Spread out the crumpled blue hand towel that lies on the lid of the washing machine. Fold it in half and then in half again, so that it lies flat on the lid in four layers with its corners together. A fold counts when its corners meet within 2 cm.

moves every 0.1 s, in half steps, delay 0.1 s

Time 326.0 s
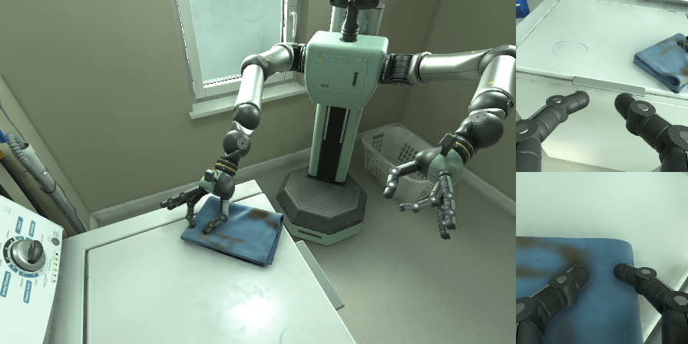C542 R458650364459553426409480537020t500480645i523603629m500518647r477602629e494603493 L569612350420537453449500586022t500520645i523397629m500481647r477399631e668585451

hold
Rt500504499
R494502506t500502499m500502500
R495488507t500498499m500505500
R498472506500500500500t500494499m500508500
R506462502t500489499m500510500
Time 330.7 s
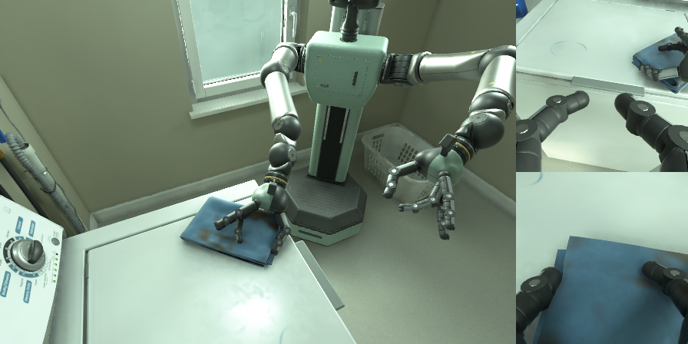C542 R494650350469544416405476522070t500455644i523603629m500543647r477602629e511605487 L569612350420537454450500587022t500520645i523397629m500481647r477399631e668585451

R489502500
R486502497
R487502495t500501501
R492502499t500502501
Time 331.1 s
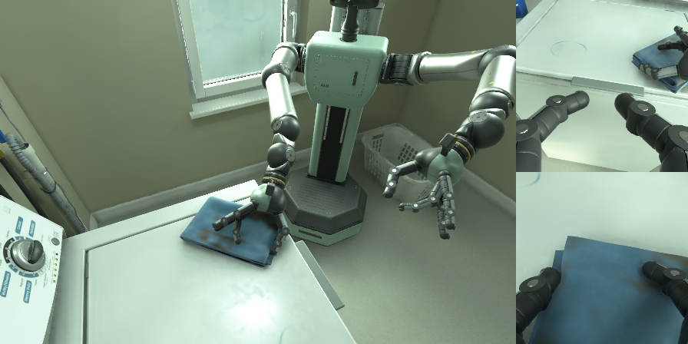C542 R493650349469545416405477522071t500454644i523603629m500543647r477602629e514608486 L569612350420537454450500587022t500520645i523397629m500481647r477399631e668585451

hold
hold
R497484508t500504500m500497500
R499468508t500507500m500493500
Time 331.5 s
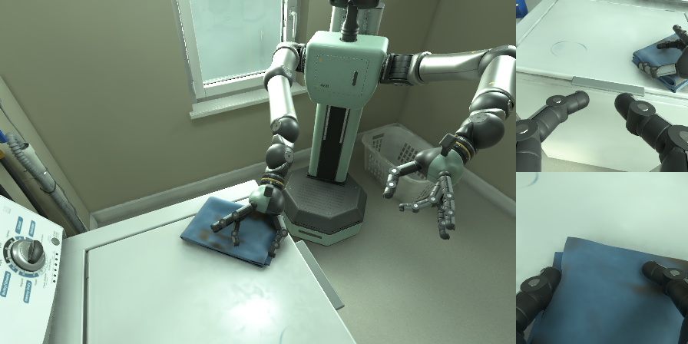C542 R492650349470545416405476522070t500454645i523603629m500543647r477602629e514608486 L569612350420537454450500587022t500520645i523397629m500481647r477399631e668585451

R501460515503502497500t500510500m500490500
R506464524508506495500t500511500m500490500
R507470534512510490500t500512498i500498501m500483496r500498502
R511480546517512483500t500501500i500500499m500499500r500501500
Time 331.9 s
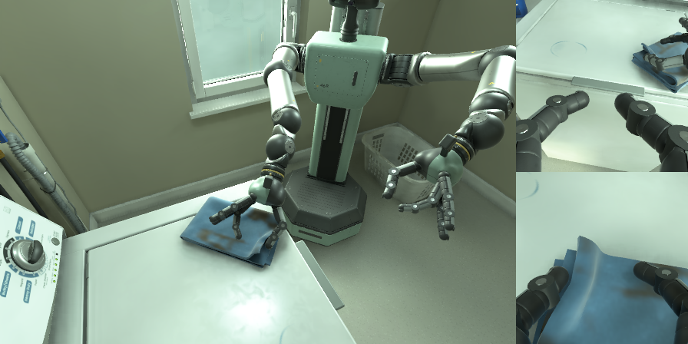C542 R493643351468549419405478524050t500464645i523603629m500532647r477602629e515602486 L568612350420537454450500587022t500520645i523397629m500481647r477399631e668585451

R508480554521516478500t500501500i500501499m500501501
R508482558523518478500t500501501 L497498503
R513484558523518478500t500502500e568512489
R510486559523518478500
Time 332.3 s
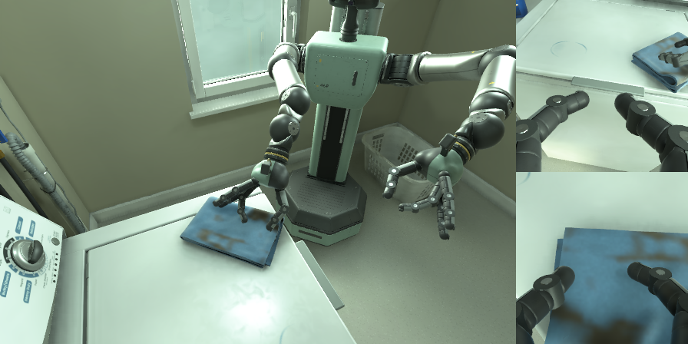C542 R495639362468565432406489533045t500467645i523603629m500530647r477602630e522598486 L568612350420537454450500587022t500520645i523397629m500481647r477399631e668585451

R512502555519516482500
R508520548514514486500
R503536533507508492500
R499540519e464494504
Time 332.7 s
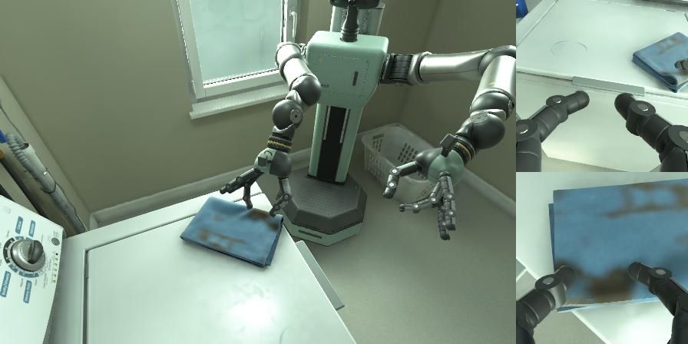C542 R497641371470577444409496542044t500468645i523603629m500530647r477602630e525598486 L569612350420537454450500587022t500520645i523397629m500481647r477399631e668585451

R500542513e463496503
R501536509e474504501
R502522507
R500502506
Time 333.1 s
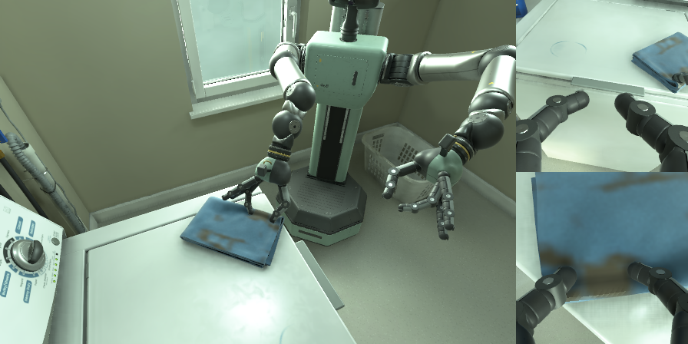C542 R497649372470577444410496543044t500469645i523603629m500530647r477602630e518597487 L568612350420537454450500587022t500520645i523397629m500481647r477399631e668585451

R495480509
R490462509t500499501
R477452515
R464460523
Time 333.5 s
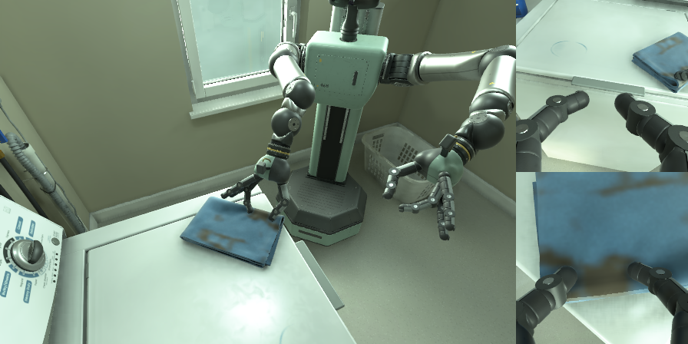C542 R496644372470577444410496542044t500468645i523603629m500530647r477602630e519594488 L568612350420537454450500587022t500520645i523397629m500481647r477399631e668585451

R437476532
R421492537
R421500537
R433504533
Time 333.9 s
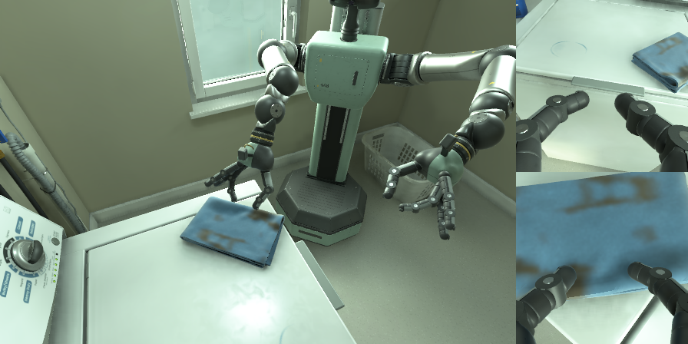C542 R482640378470577444410496543045t500468645i523603629m500530647r477602630e502588494 L568612350420537454450500587022t500520645i523397629m500481647r477399631e668585451

R455512524
R473526516
R484542509
R489546507
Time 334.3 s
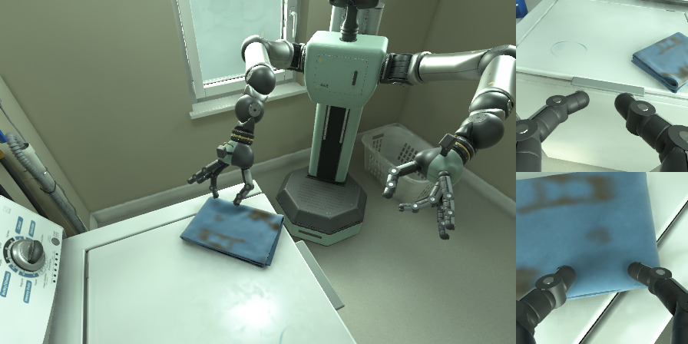C542 R473645382470578444410496542045t500468645i523603629m500530647r477602630e494590498 L569612350420537454450500587022t500520645i523397629m500481647r477399631e668585451

R494530506
R496506505
R497484503
R496466501t500501499
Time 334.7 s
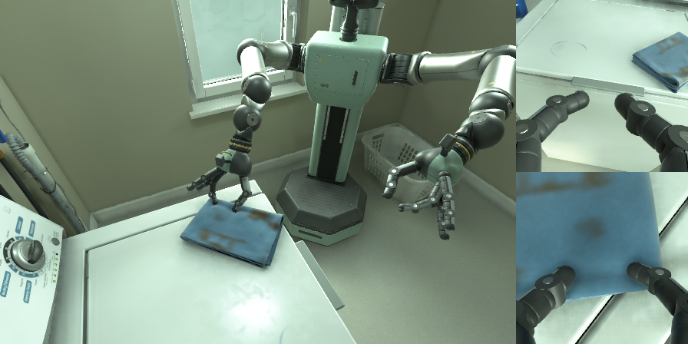C542 R472649382470578444409496542044t500467645i523603629m500530647r477602630e493591498 L569612350420537454450500587022t500520645i523397629m500481647r477399631e668585451

R492454493496498505500t500502499
R489452483491496512500
R482466472487494519500t500501500
R476482461483492524500t500499500
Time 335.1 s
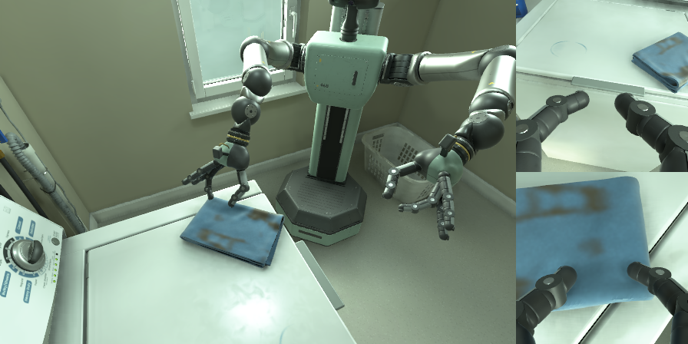C542 R470640379467573441409492541043t500469645i523603629m500530647r477602630e496589497 L568612350420537454450500587022t500520645i523397629m500481647r477399631e668585451

R474492461482492525500
R479496469484492522500
R488496485489496513500
hold
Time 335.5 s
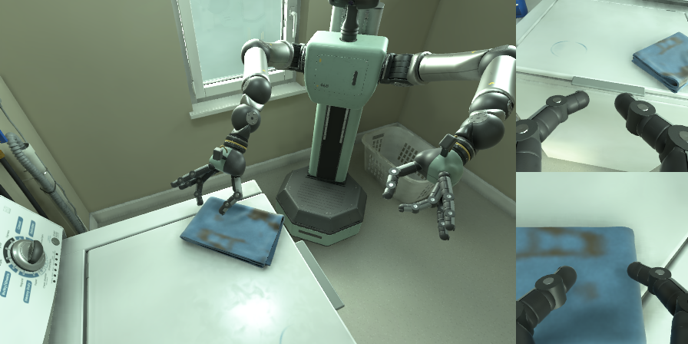C542 R465638370460560431409481537044t500468645i523603629m500530647r477602630e495591496 L568612350420537454450500587022t500520645i523397629m500481647r477399631e668585451

hold
R501498504500500500500
hold
R497502501
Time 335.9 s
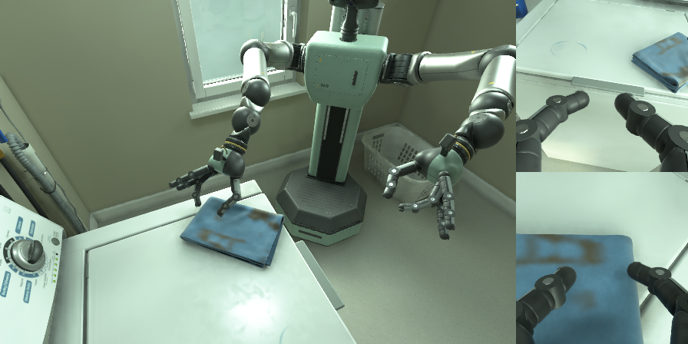C542 R465638370459559430409481537044t500468645i523603629m500530647r477602630e495591496 L568612350420537454450500587022t500520645i523397629m500481647r477399631e668585451

R494514494496498505500
R491526484493498508500
R490534481494500506500
R493536485
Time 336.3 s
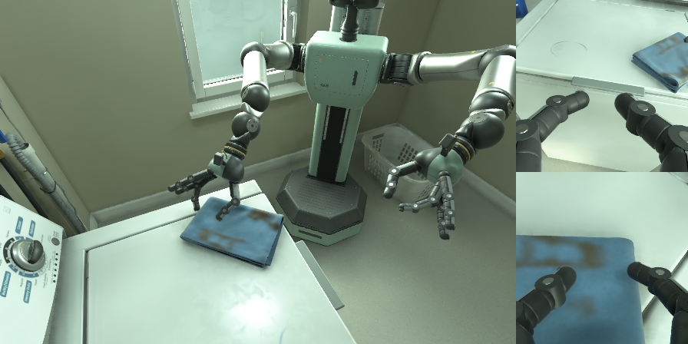C542 R463642367458555428410478537044t500468645i523603629m500530647r477602630e496596494 L568612350420537454450500587022t500520645i523397629m500481647r477399631e668585451

R496532492
R498526499
R499518504
R498514506
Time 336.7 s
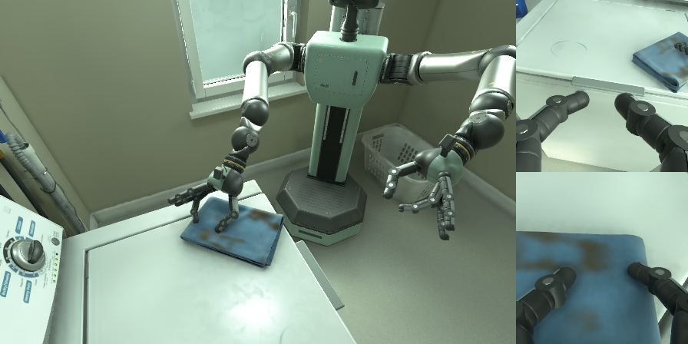C542 R463649365457554428410478537044t500468645i523603629m500530647r477602630e497600493 L568612350420537454450500587022t500520645i523397629m500481647r477399631e668585451

R494512506t500500501
R489512507
R485510507
R482510508
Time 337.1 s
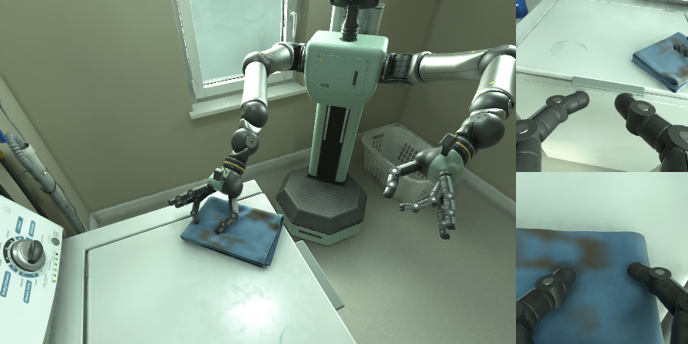C542 R462649365458554427409479537045t500467645i523603629m500530647r477602630e495600493 L569612350420537454450500587022t500520645i523397629m500481647r477399631e668585451

R485510507502500501500t500502500
hold
Rt500504500
Rt500505499 L499498502
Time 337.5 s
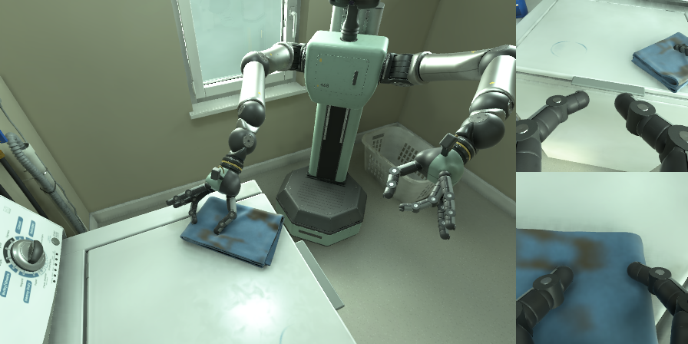C542 R461649365459554427409480536047t500465646i523603629m500530647r477602630e494600494 L569612350420537454450500587022t500520645i523397629m500481647r477399631e668585451

Rt500506499
hold
R491510507t500506499
Rt500506499 L497498503
R489510507t500507499
